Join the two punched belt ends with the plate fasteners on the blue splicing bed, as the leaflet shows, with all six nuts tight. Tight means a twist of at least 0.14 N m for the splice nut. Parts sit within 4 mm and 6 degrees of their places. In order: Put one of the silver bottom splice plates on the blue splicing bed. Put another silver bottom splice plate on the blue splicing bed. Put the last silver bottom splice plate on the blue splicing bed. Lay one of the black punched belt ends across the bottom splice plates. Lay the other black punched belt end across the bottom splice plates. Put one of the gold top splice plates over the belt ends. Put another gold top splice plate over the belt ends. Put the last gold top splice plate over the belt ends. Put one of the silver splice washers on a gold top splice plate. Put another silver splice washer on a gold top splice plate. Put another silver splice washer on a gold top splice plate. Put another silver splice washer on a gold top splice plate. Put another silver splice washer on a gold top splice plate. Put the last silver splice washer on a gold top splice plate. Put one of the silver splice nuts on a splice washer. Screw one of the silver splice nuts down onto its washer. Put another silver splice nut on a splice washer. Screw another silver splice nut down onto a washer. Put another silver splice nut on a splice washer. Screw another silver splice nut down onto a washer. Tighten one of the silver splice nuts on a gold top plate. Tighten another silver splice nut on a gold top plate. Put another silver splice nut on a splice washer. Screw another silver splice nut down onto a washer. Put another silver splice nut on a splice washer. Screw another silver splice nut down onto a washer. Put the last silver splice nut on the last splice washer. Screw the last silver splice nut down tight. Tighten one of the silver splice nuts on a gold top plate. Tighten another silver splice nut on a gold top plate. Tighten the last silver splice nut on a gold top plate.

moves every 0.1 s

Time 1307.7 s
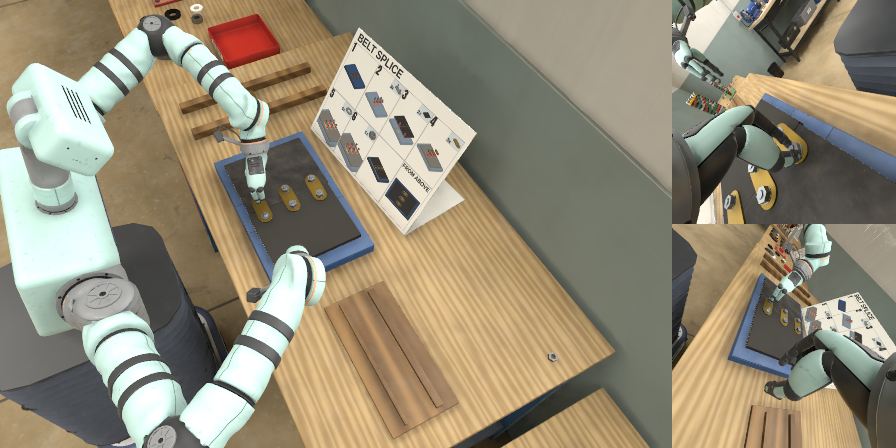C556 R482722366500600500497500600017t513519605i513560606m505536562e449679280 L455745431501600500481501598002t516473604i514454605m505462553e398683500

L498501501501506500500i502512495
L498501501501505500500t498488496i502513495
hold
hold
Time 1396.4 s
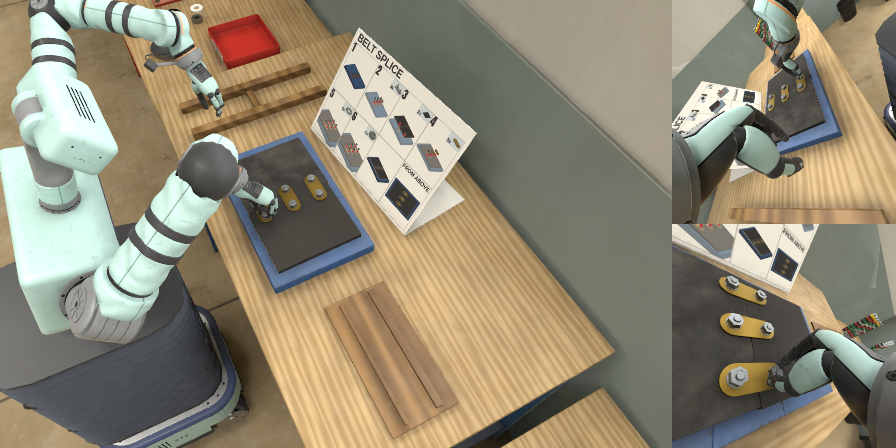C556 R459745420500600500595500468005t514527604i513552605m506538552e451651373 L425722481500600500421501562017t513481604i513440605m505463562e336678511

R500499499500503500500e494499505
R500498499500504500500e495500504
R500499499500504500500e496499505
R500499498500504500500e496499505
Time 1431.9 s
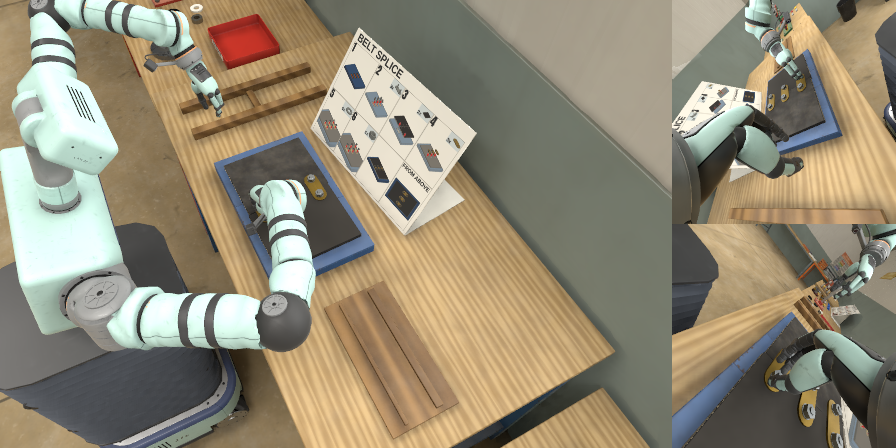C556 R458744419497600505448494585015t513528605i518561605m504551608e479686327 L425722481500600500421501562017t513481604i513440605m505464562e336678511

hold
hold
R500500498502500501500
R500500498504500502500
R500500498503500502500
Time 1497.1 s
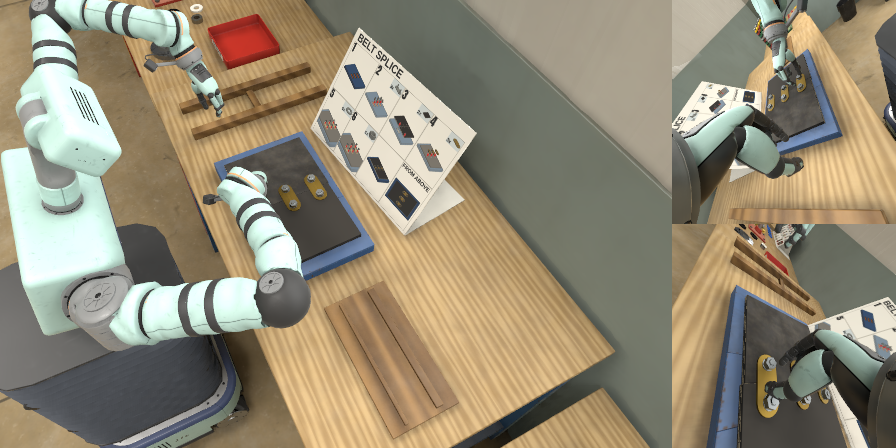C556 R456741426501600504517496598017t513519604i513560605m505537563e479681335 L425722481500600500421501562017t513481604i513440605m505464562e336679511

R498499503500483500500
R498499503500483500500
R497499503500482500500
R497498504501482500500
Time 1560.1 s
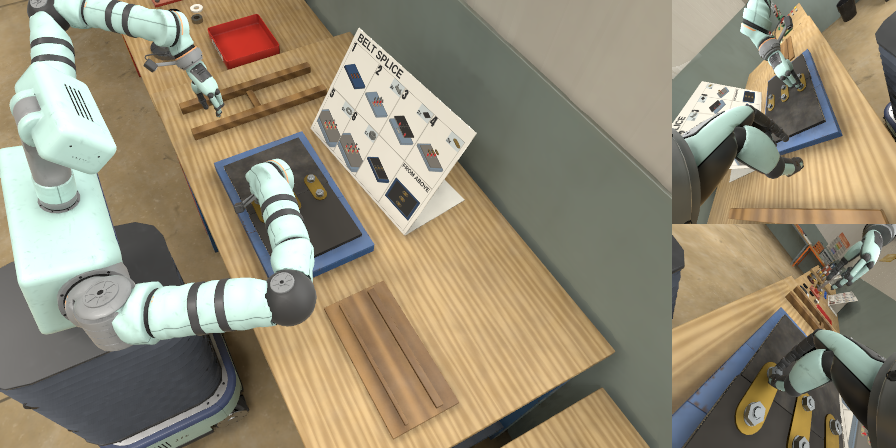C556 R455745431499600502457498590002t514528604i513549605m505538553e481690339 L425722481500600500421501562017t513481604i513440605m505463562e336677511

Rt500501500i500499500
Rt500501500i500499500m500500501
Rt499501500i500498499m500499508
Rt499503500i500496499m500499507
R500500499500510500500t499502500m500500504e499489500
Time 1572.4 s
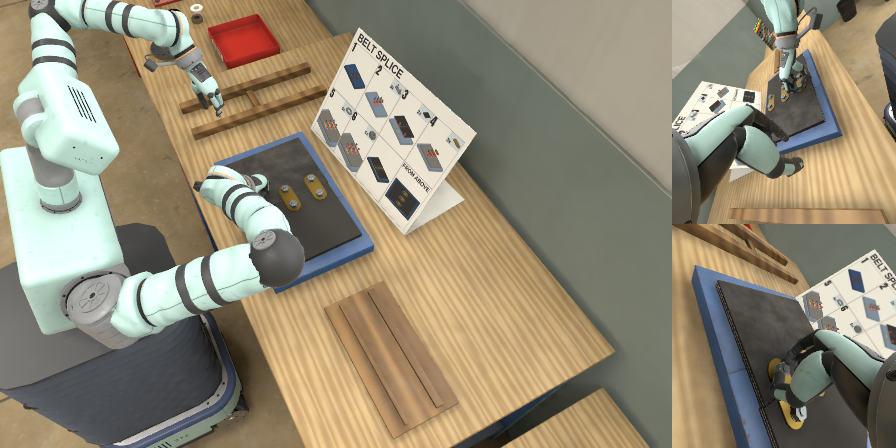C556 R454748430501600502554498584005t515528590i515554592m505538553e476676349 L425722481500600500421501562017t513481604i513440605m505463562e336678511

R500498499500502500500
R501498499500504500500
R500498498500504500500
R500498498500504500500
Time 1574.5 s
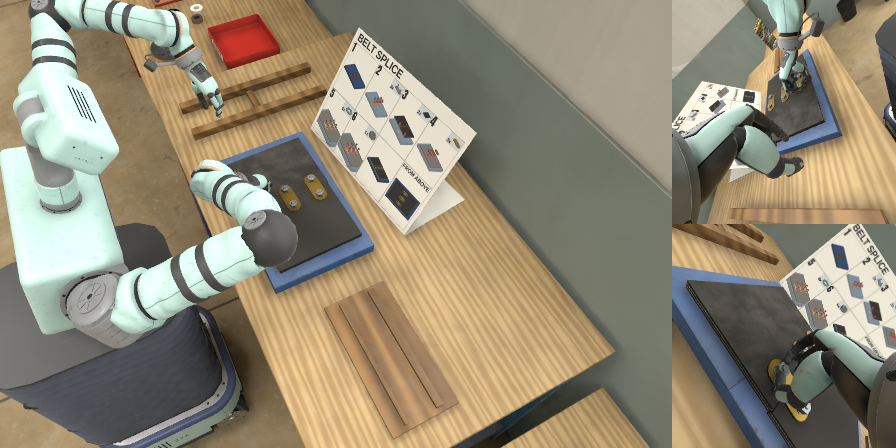C556 R454748430502600501573498568005t513528590i515554592m505538553e473672357 L425722481500600500421501562017t513481604i513440605m505463562e336678511

R500499497500504500500
R500499497500504500500
R500499497500504500500
R500499498500503500500
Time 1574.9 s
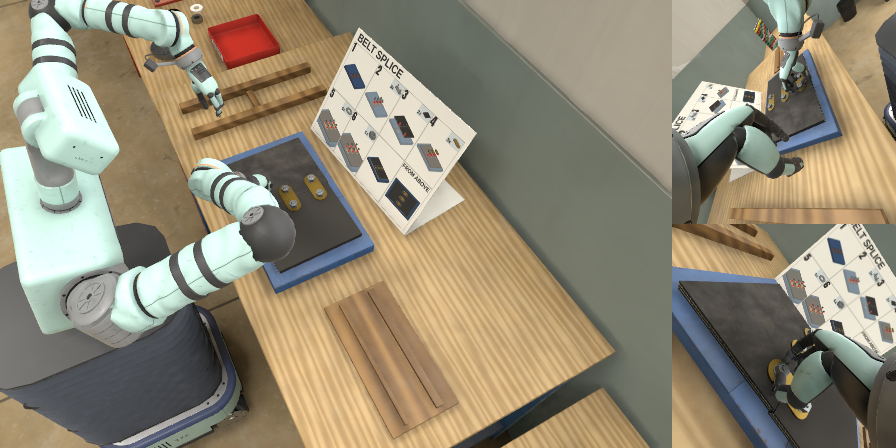C556 R454748430502600501577497564006t513528590i515554592m505538553e472671358 L425722481501600500421501562017t513481604i513440605m505463562e336678511

hold
hold
Rt504511494
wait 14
Rt505512494
hold
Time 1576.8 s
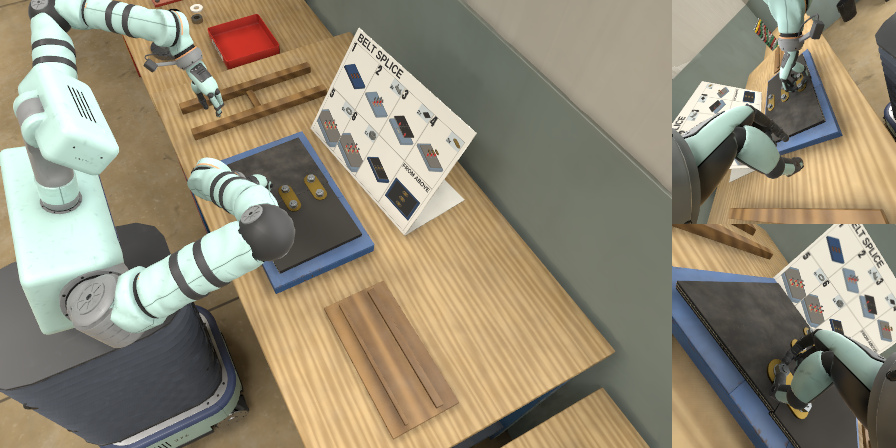C556 R454748430502600501577497563006t514528590i515554592m505538553e472671358 L425722481500600500421501562017t513481604i513440605m505463562e336678511

hold
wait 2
R500499497500502500500
R500499497500504500500
R500499497500504500500
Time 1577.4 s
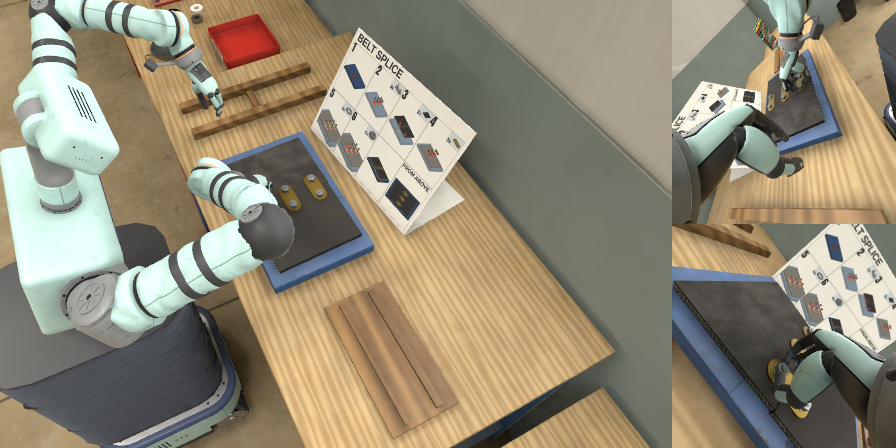C556 R454748430502600501579498562006t514528590i515554592m505538553e472671359 L425722481500600500421501562017t513481604i513440605m505463562e336678511

R500499497500504500500
R501499497500504500500
R500499498500503500500
R500499498500502500500
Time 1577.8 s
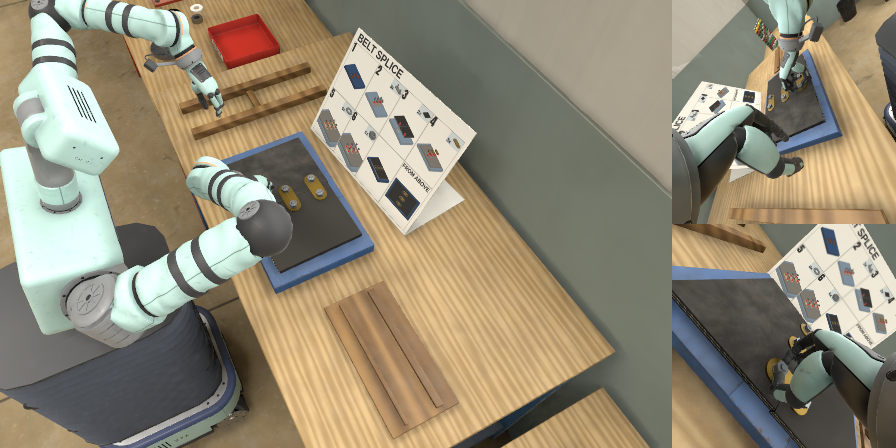C556 R455748430502600501581497558006t515527590i515554592m505538553e471670360 L425722481500600500421501562017t513481604i513440605m505463562e336678511

hold
hold
R500499498501502500500
R500499498501503500500
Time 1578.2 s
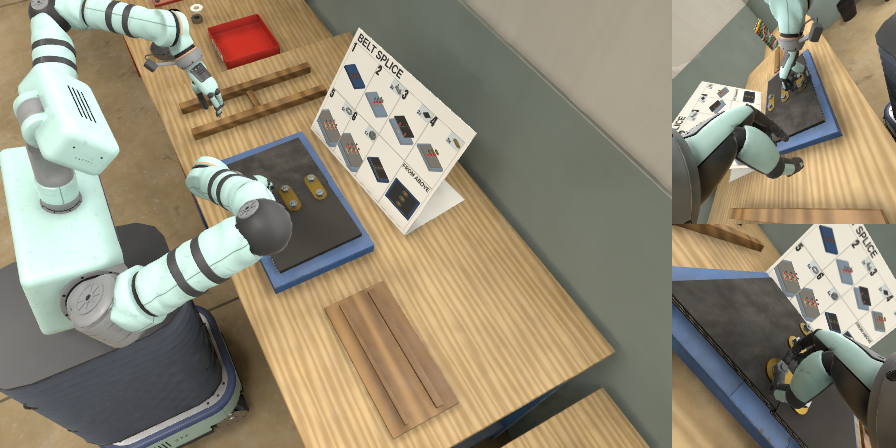C556 R455748430502600501582497557006t515527590i515554592m505538553e471670360 L425722481500600500421501562017t513481604i513440605m505463562e336678511

R500499498500504500500
R500499498500504500500
R500499499500504500500
R500499499500504500500
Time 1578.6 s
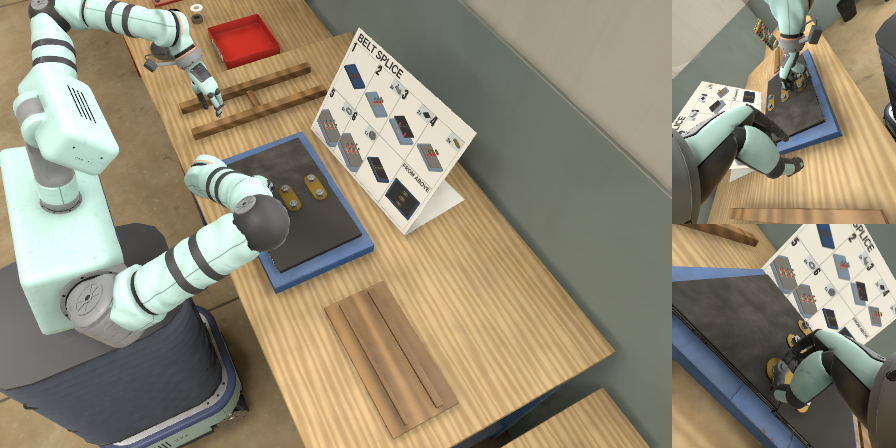C556 R455748430502600501585498552006t515527590i515554592m505538553e470669362 L425722481500600500421501562017t513481604i513440605m505464562e336678511

R500499498500504500500
R500499498500504500500
R500499499
hold
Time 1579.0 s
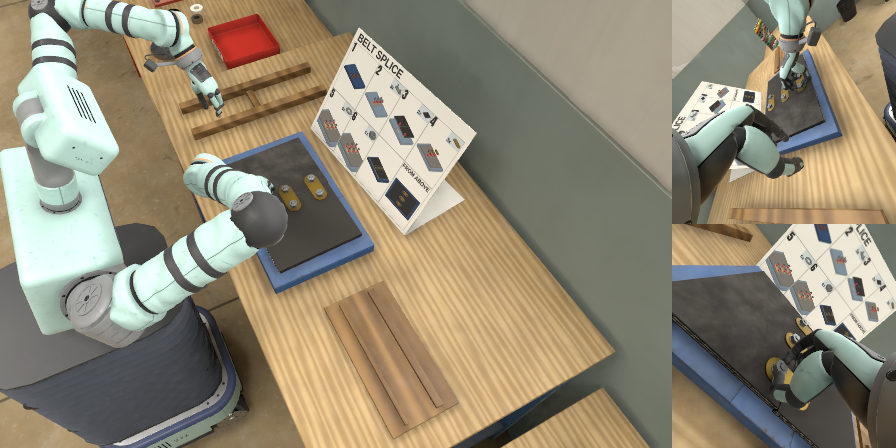C556 R455748430502600501587498548006t516527590i515554592m505538553e469668363 L425722481500600500421501562017t513481604i513440605m505463562e336678511

hold
Rt501506498i501494498
Rt499500500i501500500
Rt499499500i500501500
Rt500498500i500502500
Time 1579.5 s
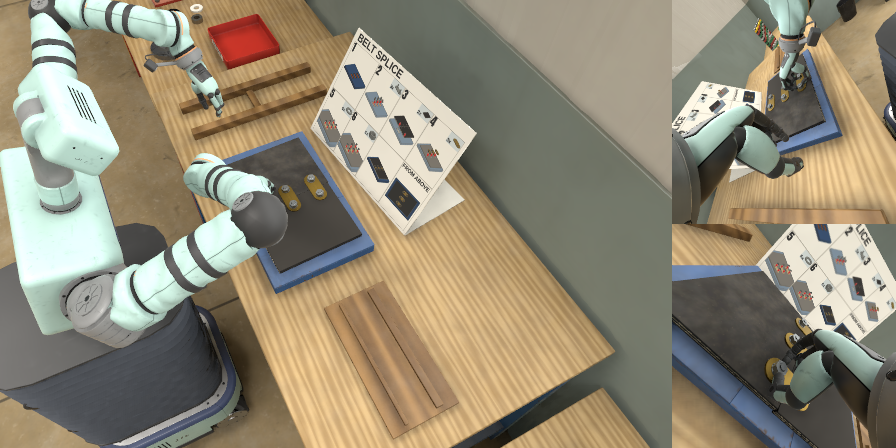C556 R455748430502600501588498548009t515525590i515555592m505538553e469668363 L425722481500600500421501562017t513481604i513440605m505463562e336678511

Rt500498501i499502500
Rt500497501i499503500
Rt500496500i499504500
Rm500499502
Rm500499505
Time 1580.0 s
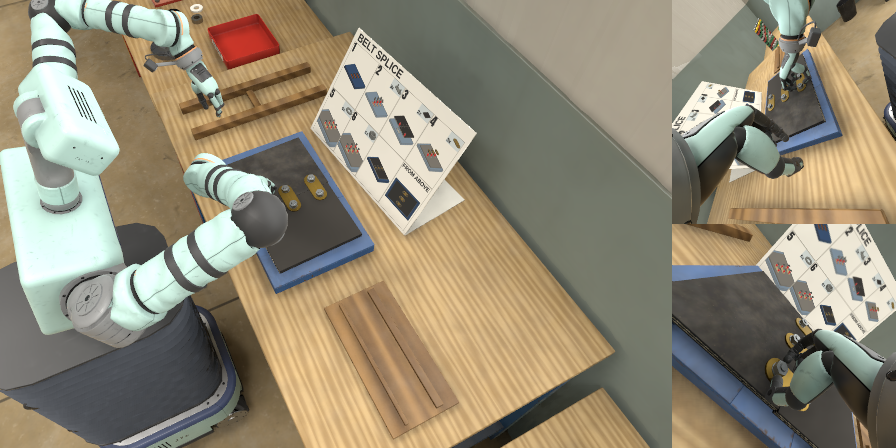C556 R455748430502600501588498548014t515522591i514559592m505538553e469668363 L425722481500600500421501562017t513481604i513440605m505463562e336678511

Rt499499500
Rt499499500i500499500m500500505
Rm500500505
hold
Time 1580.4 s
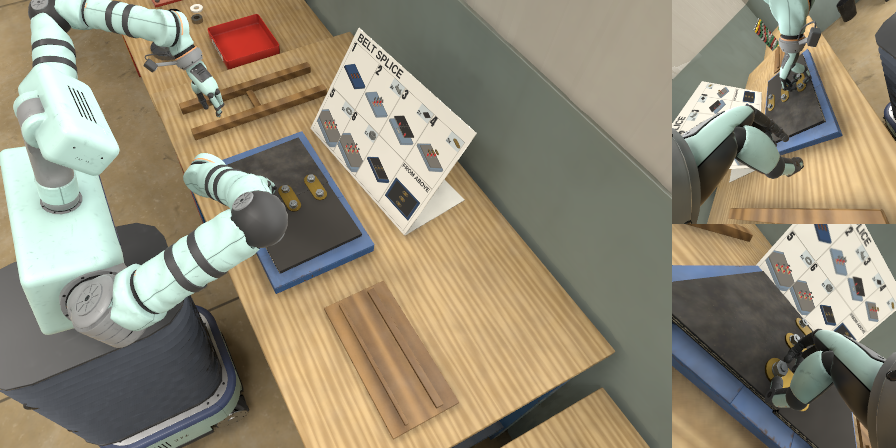C556 R455748430502600501588498548015t514521591i514559592m505537560e469668363 L425722481500600500421501562017t513481604i513440605m505463562e336678511

hold
R499498499500494500500m500500501
R499498499500488500500m500500501e506505490
R500499499500487500500
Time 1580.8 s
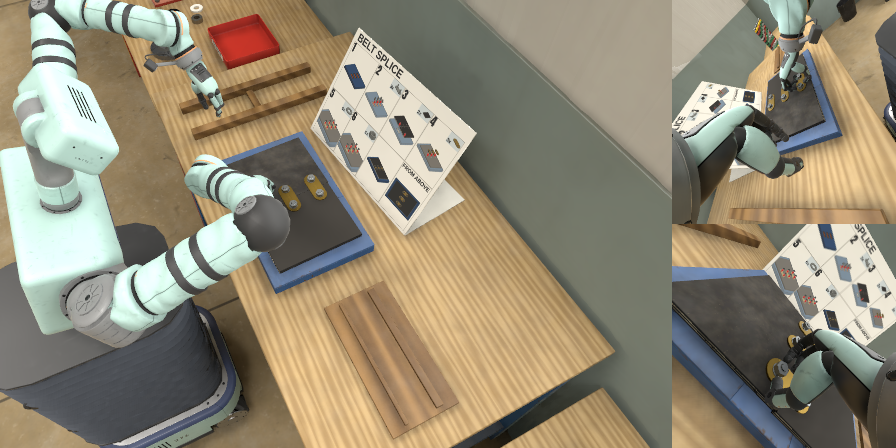C556 R455748430502600501583498556015t514520591i514558592m505537562e470669361 L425722481500600500421501562017t513481604i513440605m505463562e336678511

R500498499501487500500
R499499499501486500500
R499499499500486500500
R500499499500486500500
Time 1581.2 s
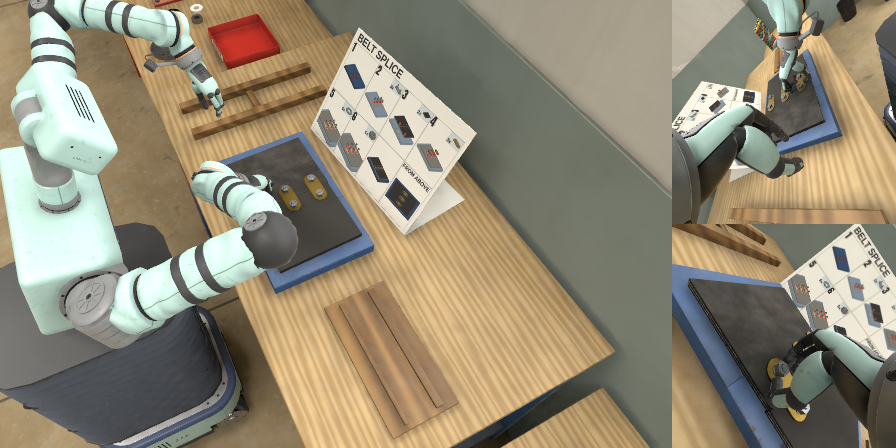C556 R455748430502600502571497570015t514520591i514558592m505537562e474673355 L425722481500600500421501562017t513481604i513440605m505463562e336678511

R500498500500488500500
R500498499500493500500
hold
R499499499
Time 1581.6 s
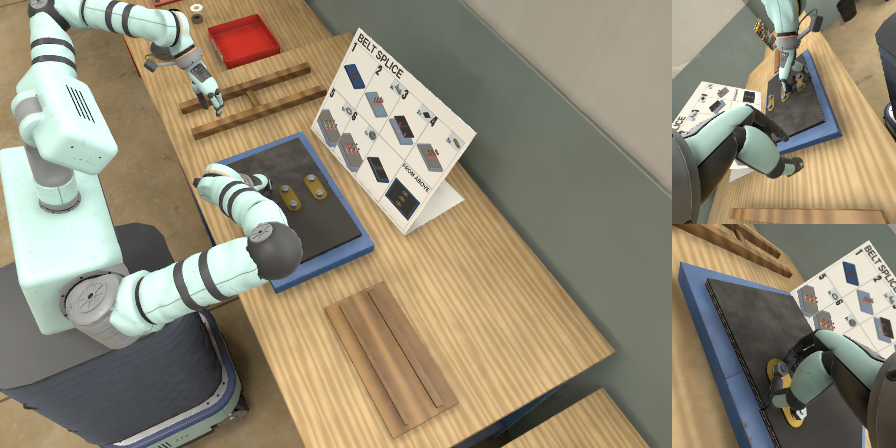C556 R455748430502600501560498580015t514520591i514558592m505537562e475674352 L425722481500600500421501562017t513481604i513440605m505463562e336678511

R499499499501500501500
hold
R500499498500500500500
hold
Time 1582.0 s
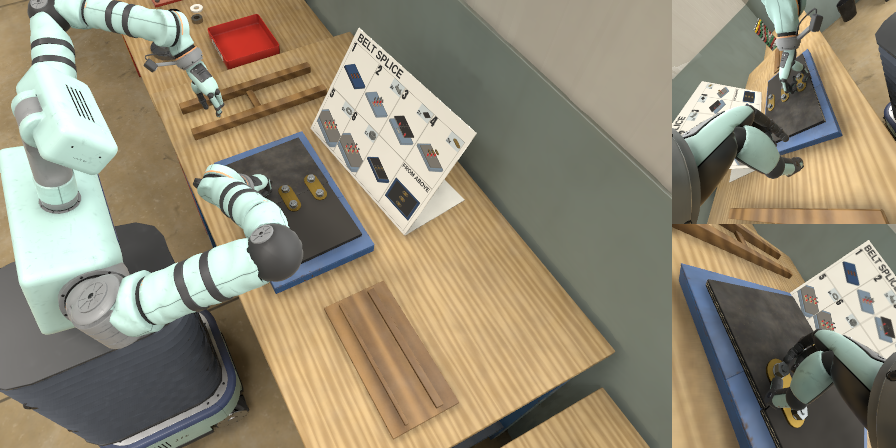C556 R455748430502600502560498580015t514520591i514558592m505537562e475675351 L425722481500600500421501562017t513481604i513440605m505463562e336678511

R499498499
R498497499
R499497498
R499497498
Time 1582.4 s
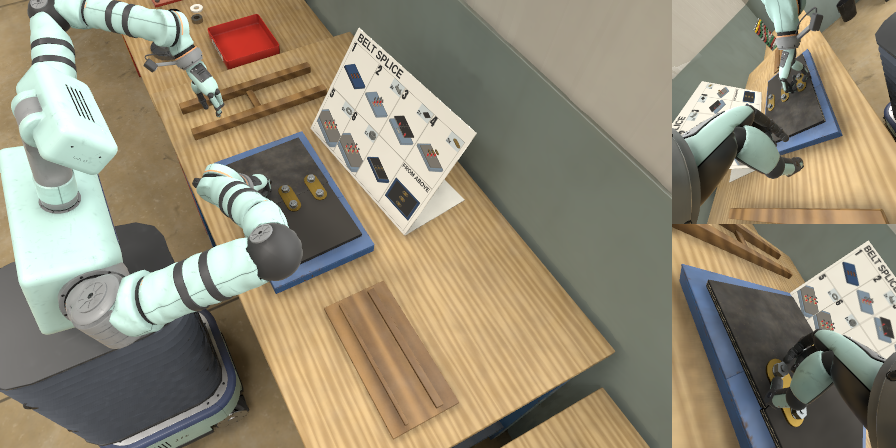C556 R455748430502600502560498580015t514520591i514558592m505537562e475674351 L425722481500600500421501562017t513481604i513440605m505463562e336678511

hold
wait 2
Rt501505500i501494500
hold
Ri501494500
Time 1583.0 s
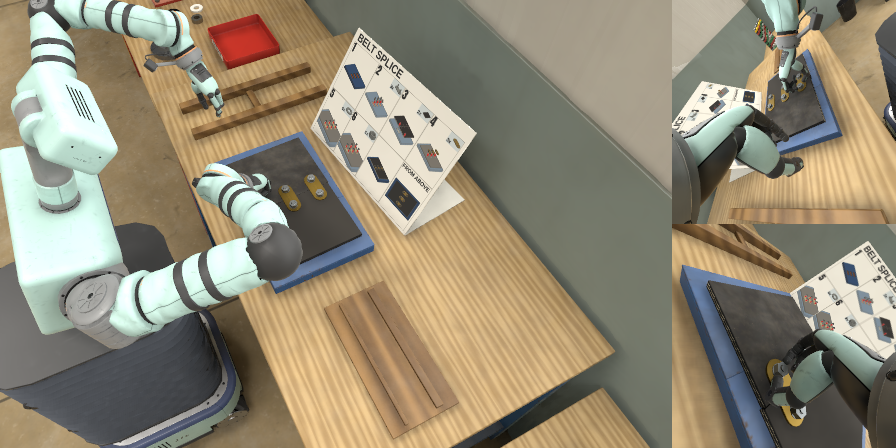C556 R454747430502600502560498580010t515523591i515555592m505537562e475674351 L425722481500600500421501562017t513481604i513440605m505463562e336678511

Rt500502500i500499499
Rt500501500
Rt500502500
Rt500503500
hold
Rt500503500
Rt500499499i500498499
Rt500502498i501495498m500500498
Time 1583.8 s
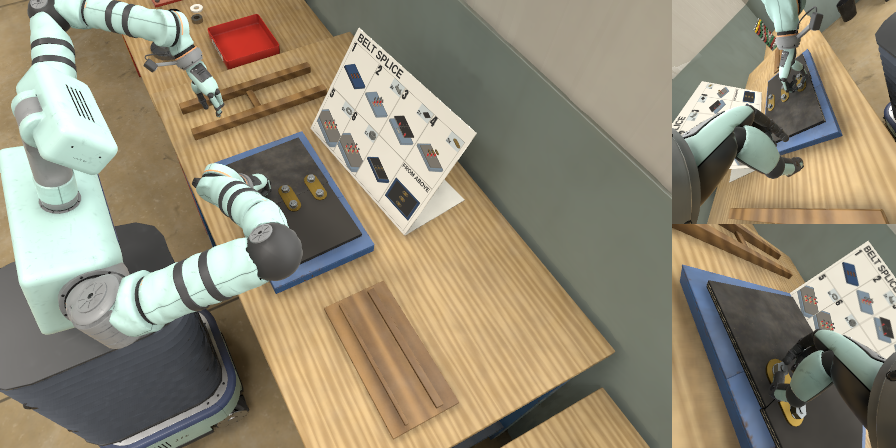C556 R454747430502600502560498580005t515528591i514555592m505537562e475674351 L425722481500600500421501562017t513481604i513440605m505463562e336678511

Rt501505496i502491496m500500497
Rt501507496i502491496
Rt501507497m500500497
Ri501491496m500500497
hold
Rm500500497
hold
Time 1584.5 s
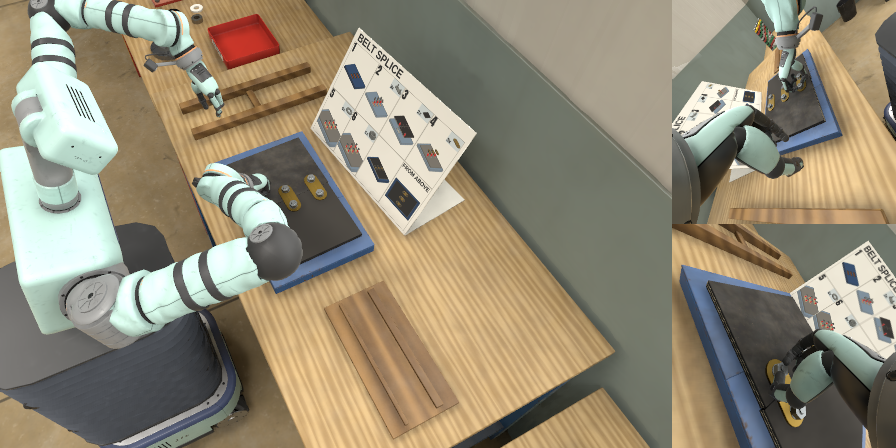C556 R455747430502600502560498580005t515528590i515553592m505537557e475674351 L425722481500600500421501562017t513481604i513440605m505463562e336678511

hold
Rt502512494i503487493m500500498
Rt502515492i503484491
Rt502516491i503483490m500501498
hold
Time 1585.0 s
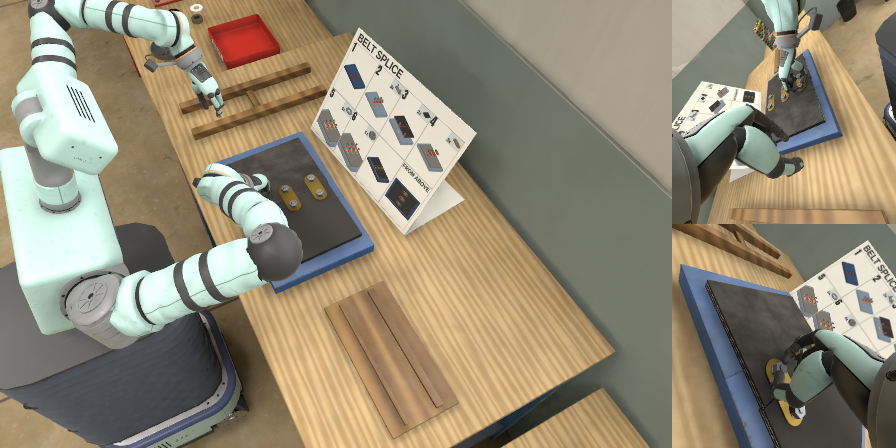C556 R455747430501600502560498580004t516528590i517553592m505537554e475674351 L425722481500600500421501562017t513481604i513440605m505463562e336678511

hold
hold
hold
R500499498500501500500
R499499498500503500500
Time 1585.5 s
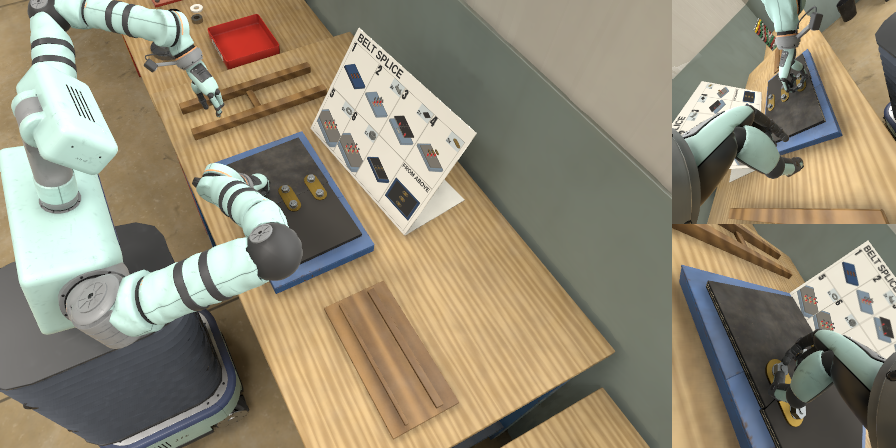C556 R455747430501600502561498580005t515528590i516553592m505538553e475674351 L425722481500600500421501562017t513481604i513440605m505463562e336678511

R499499498500504500500
R499499498500503500500
R499499498500503500500
R500499498500503500500
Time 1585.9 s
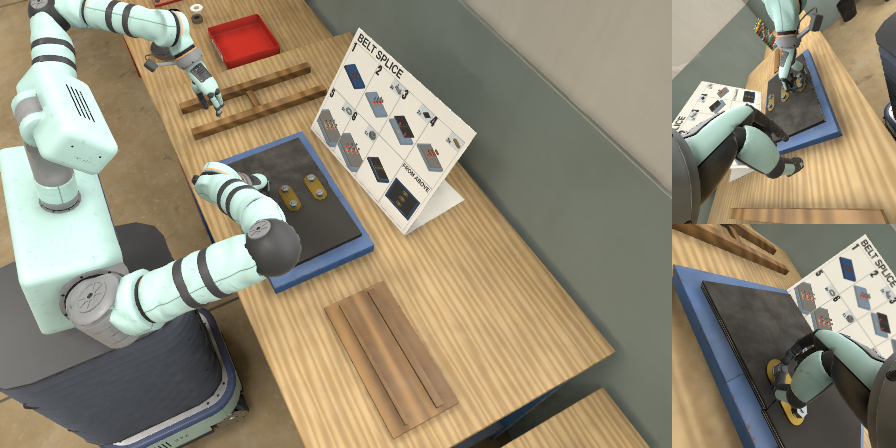C556 R454747430501600501565498576005t514528590i516553592m505538553e474673353 L425722481500600500421501562017t513481604i513440605m505463562e336678511

R500499498500503500500
R500499498500504499500
R500499498500504499500
R500498498500503500500
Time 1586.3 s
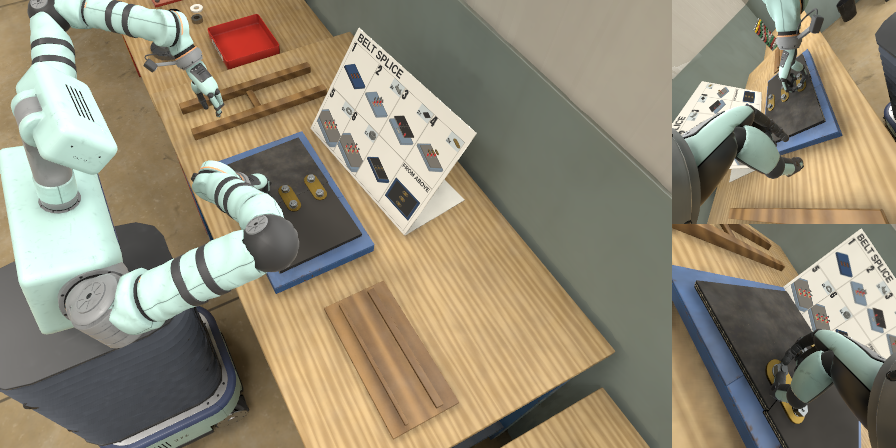C556 R454747430502600501568498573005t514528590i516553592m505538553e474673354 L425722481500600500421501562017t513481604i513440605m505463562e336678511

R500499498500503500500
R500499498501504500500
R500499498500504500500
R500499498500503500500
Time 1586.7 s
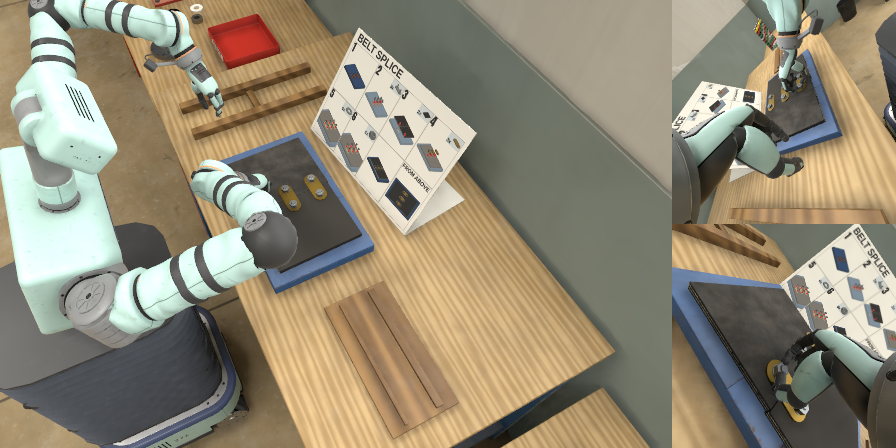C556 R454747430502600501572498570005t513528590i516553592m505538553e473672356 L425722481501600500421501562017t513481604i513440605m505463562e336678511

R500499498500502500500
Rt505516491
hold
hold
R500499497500502500500
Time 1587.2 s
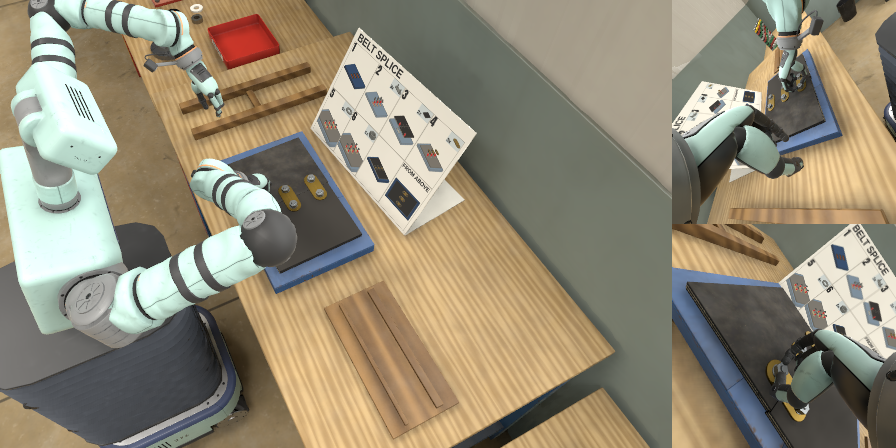C556 R454747430502600501573498569005t513528590i516553592m505538553e473672356 L425722481500600500421501562017t513481604i513440605m505463562e336678511

R500499497500504500500
R500498498500504500500
R500498498500504500500
R500499498501504499500
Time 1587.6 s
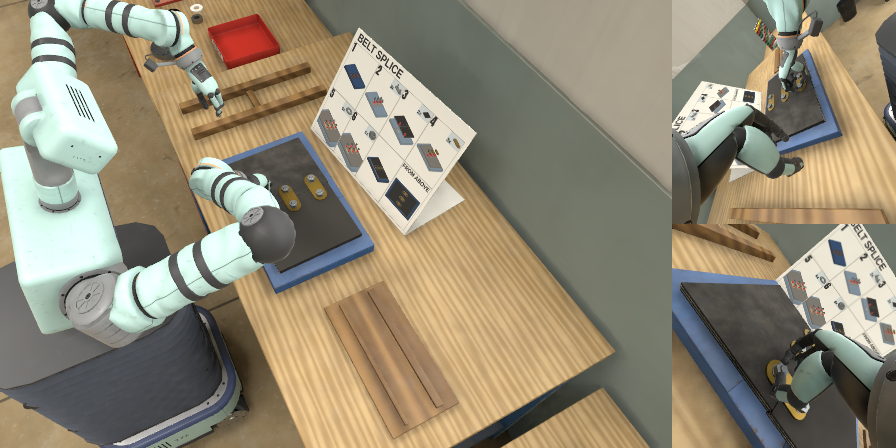C556 R454747430501600501576498565005t513528590i516553592m505538553e472671357 L425722481500600500421501562017t513481604i513440605m505463562e336678511

R500499497500504499500
R500499498500504500500
R500499498500504500500
R500499498500503500500t506516491
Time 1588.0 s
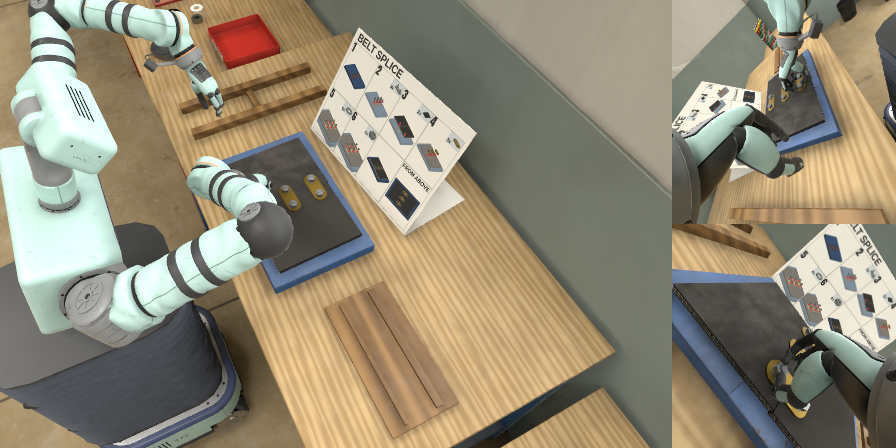C556 R454747430502600501579498562005t513528590i516553592m505538553e471670359 L425722481501600500421501562017t513481604i513440605m505464562e336678511

R500499498500503500500
R500499498500503500500
hold
hold
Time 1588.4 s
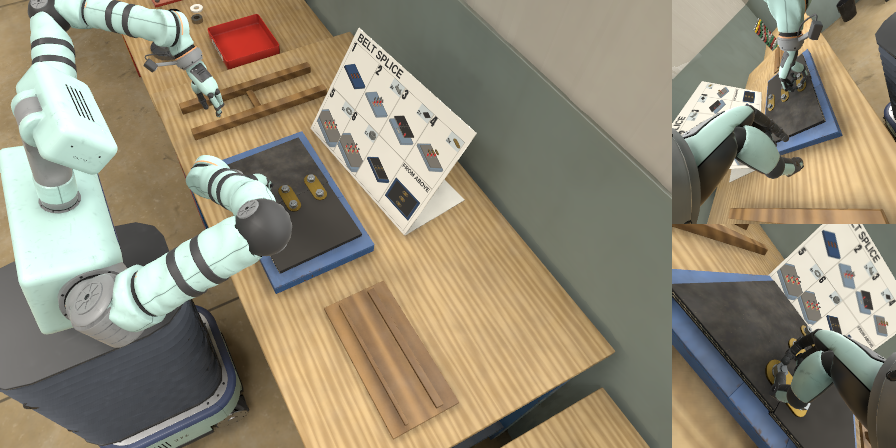C556 R454747430502600501580498559005t513528590i516553592m505538553e471670360 L425722481500600500421501562017t513481604i513440605m505463562e336678511

R500499498501502500500
R500499498501504500500
R500499498500504500500t507517491
R500499498500504500500
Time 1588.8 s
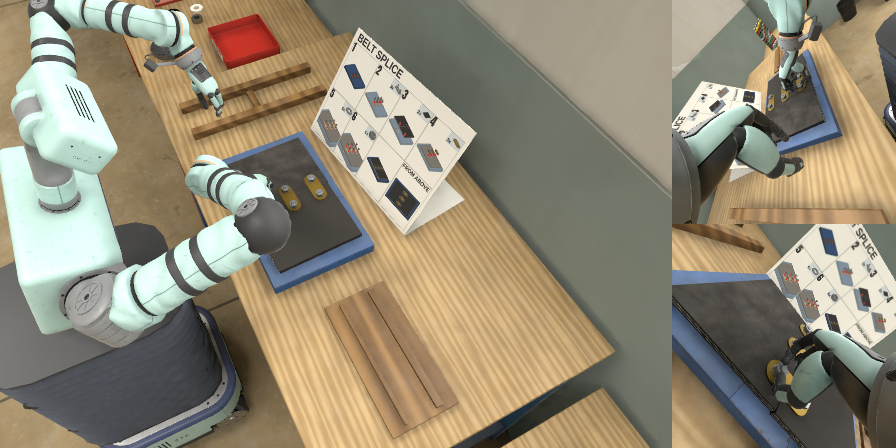C556 R454747430502600501582498557005t513528590i516553592m505538553e471669360 L425722481500600500421501562017t513481604i513440605m505463562e336678511

R500499498500504500500
R500499498500504500500
R500499498500504500500
R500499498500504500500
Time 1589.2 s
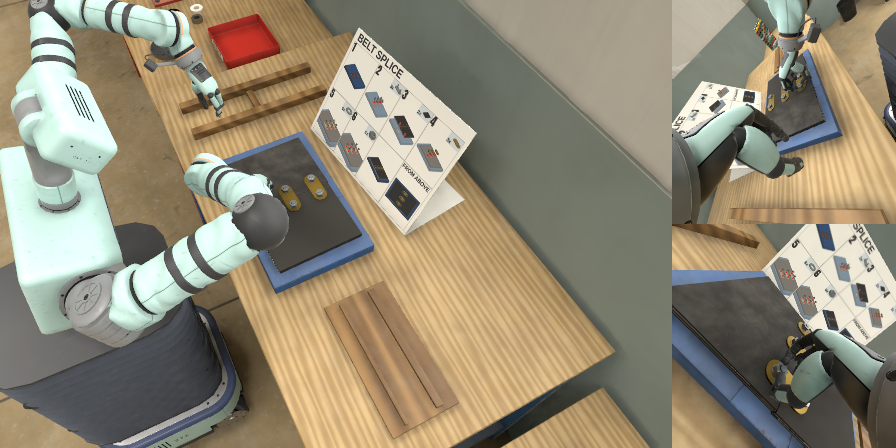C556 R454747430502600501585498553005t513528591i516553592m505538553e470668362 L425722481500600500421501562017t513481604i513440605m505463562e336678511

R500499498500504500500
R500500498500504500500
hold
hold
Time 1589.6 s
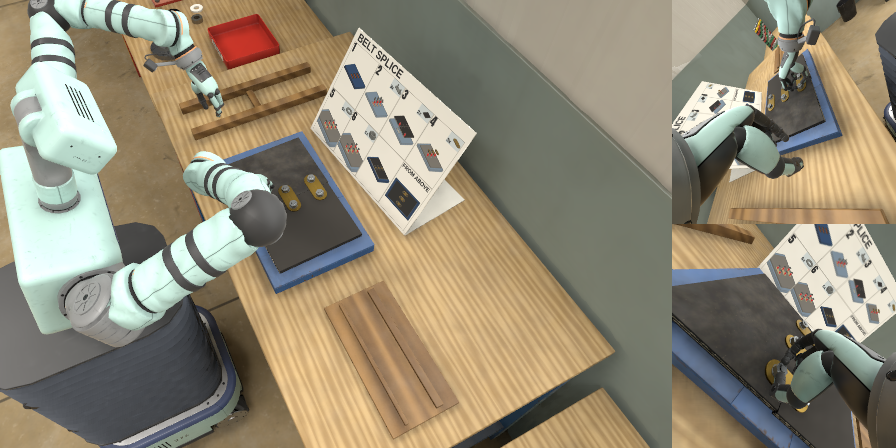C556 R454747430502600501587498549005t514528591i516553592m505538553e469668363 L425722481501600500421501562017t513481604i513440605m505463562e336678511

R500499498500502499500
R500499498500504499500
R500499498501505500500t507517490
R500499498501504500500
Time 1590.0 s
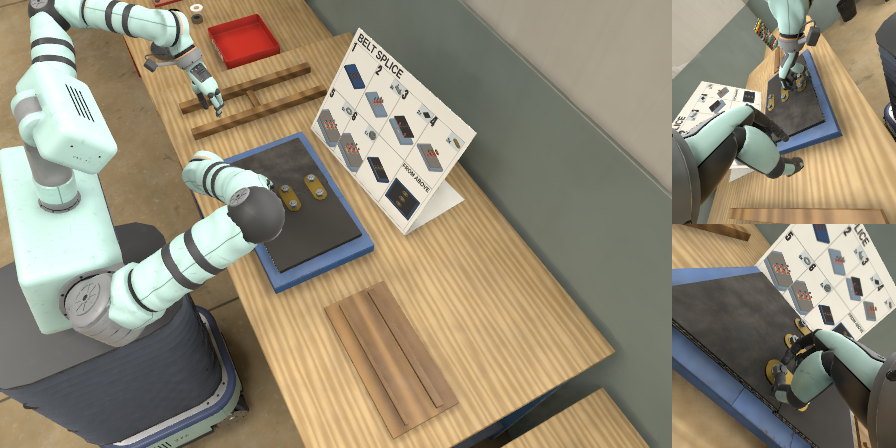C556 R454747430502600501589498546005t514528591i516553592m505538553e468667364 L425722481500600500421501562017t513481604i513440605m505463562e336678511

R500499498500504500500
R500499498500504500500
R500499498500504500500
R500499498500504500500
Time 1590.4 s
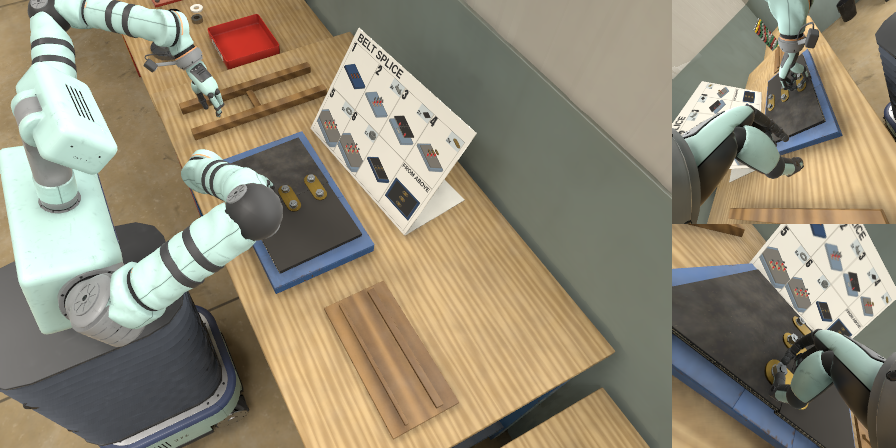C556 R454747430502600501591498542006t514528591i516553592m505538553e467666365 L425722481500600500421501562017t513481604i513440605m505463562e336678511

R500499498500504500500
R499499498500504500500t508518490
hold
hold
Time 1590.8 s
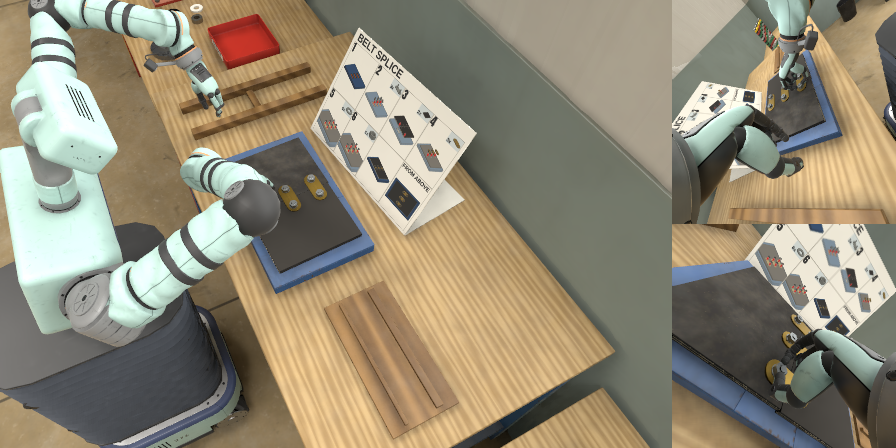C556 R454747430502600500592498539006t514528591i516553592m505538553e466666366 L425722481500600500421501562017t513481604i513440605m505463562e336678511

hold
R499499498501503500500
hold
R499499499500503500500
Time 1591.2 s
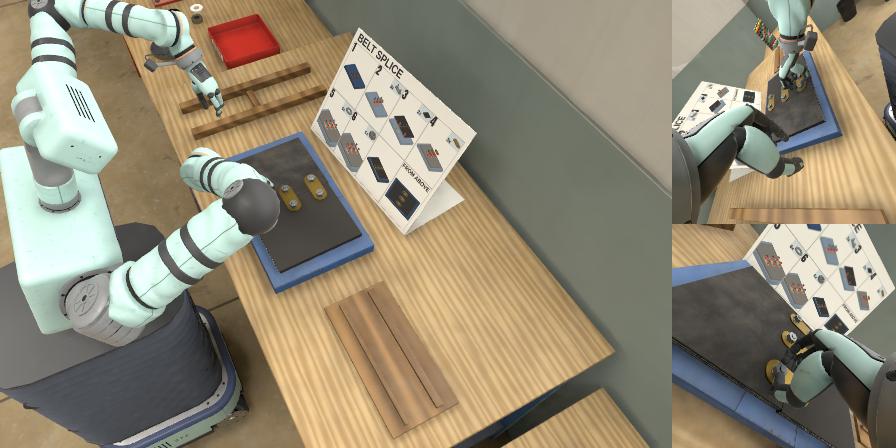C556 R454747430502600501593498537006t514527591i516553592m505538553e466665367 L425722481500600500421501562017t513481604i513440605m505463562e336678511

R499499499500504500500
hold
R500499499500503500500
hold
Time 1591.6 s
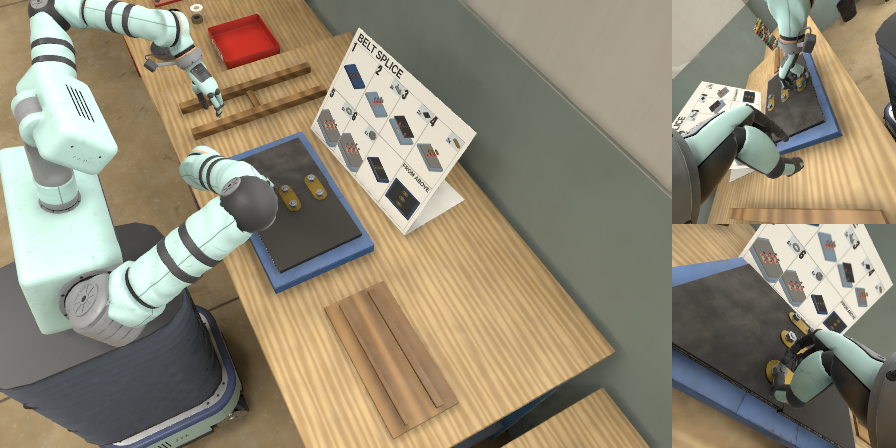C556 R454747430502600500594498534006t514527591i516553592m505538553e465665368 L425722481500600500421501562017t513481604i513440605m505463562e336678511

hold
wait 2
Rt506514493i501486492
Rt503505498i500495498
Rt500499500i501500500
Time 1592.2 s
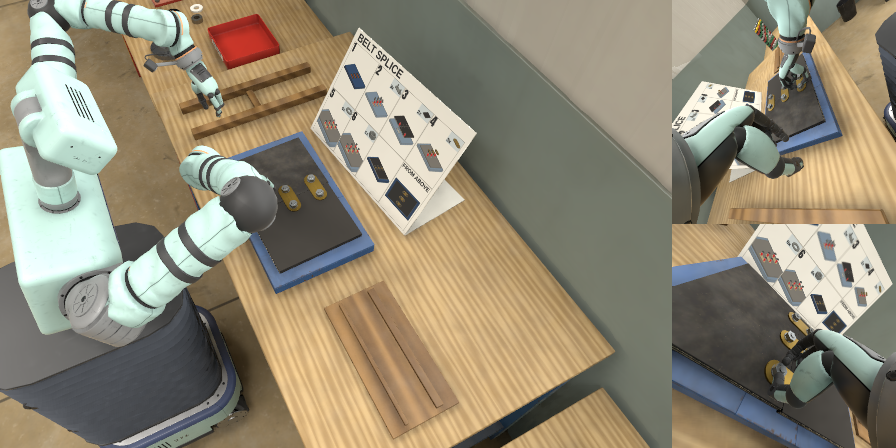C556 R455747430502600500594498533006t515527591i515553592m505538553e465665368 L425722481500600500421501562017t513481604i513440605m505463562e336678511

Ri501502500
Rt499498500
Rt500497501i500503500
R499499499t500494501i500505500m500500501
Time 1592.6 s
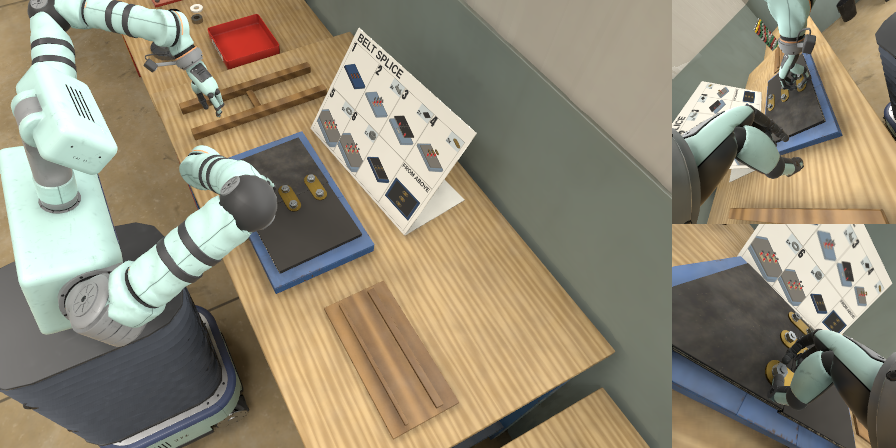C556 R454747431502600500594498533010t514524591i516556592m505538553e465665368 L425722481500600500421501562017t513481604i513440605m505463562e336678511

Rt500494501i499504500m500499505
Rt500496500m500500505
Rt500499499m500500505
Rm500500505
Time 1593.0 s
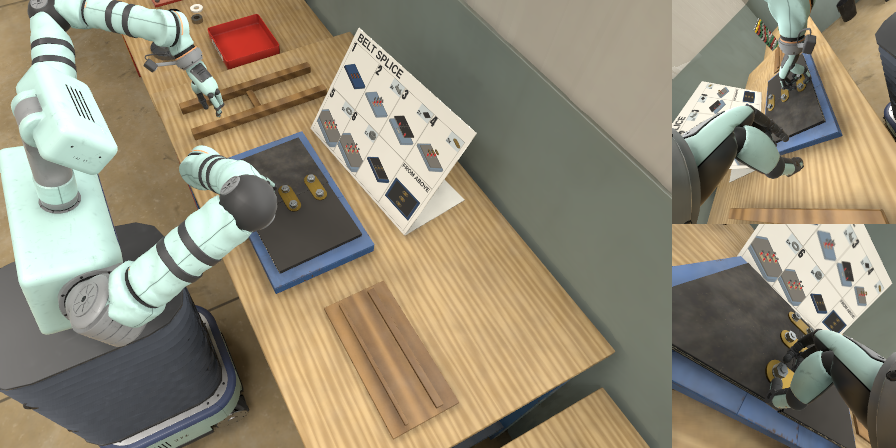C556 R454747430502600500594498533016t514520592i515559592m505537558e465665368 L425722481500600500421501562017t513481604i513440605m505463562e336678511

Ri499500500
hold
Rm500500501
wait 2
R500494498500497499500
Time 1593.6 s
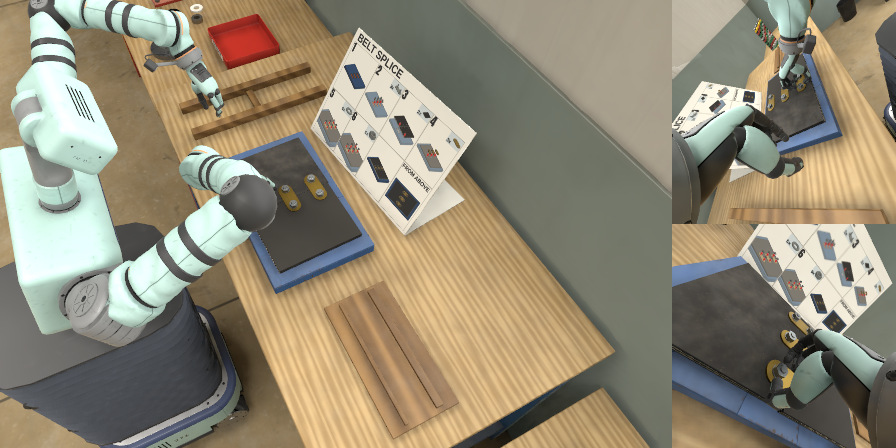C556 R454747431502600500594498533016t514520591i514559592m505537562e465665368 L425722481500600500421501562017t513481604i513440605m505463562e336678511

R501490496500494499500
R502491493500491500500
R504494490500487500500
R505496487501485500500
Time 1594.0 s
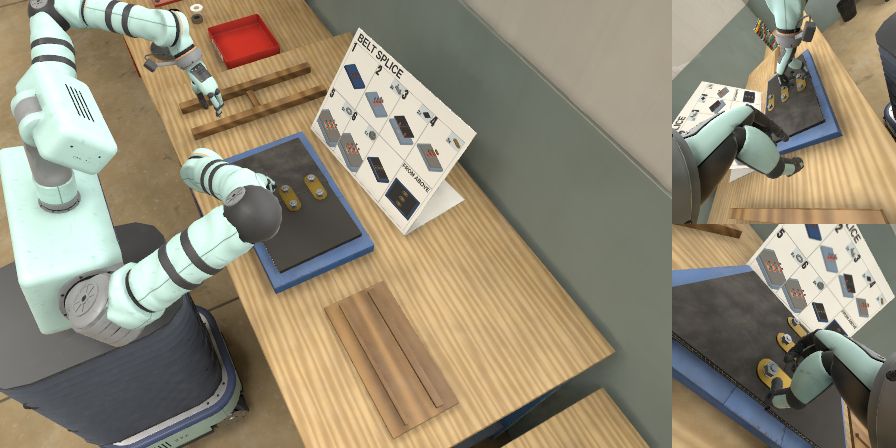C556 R456744428503600500589497546016t514520591i514559592m505537562e468665361 L425722481501600500421501562017t513481604i513440605m505463562e336678511

R506498485501484500500
R506499484500484500500
R505499485500485500500
R504501487500487500500
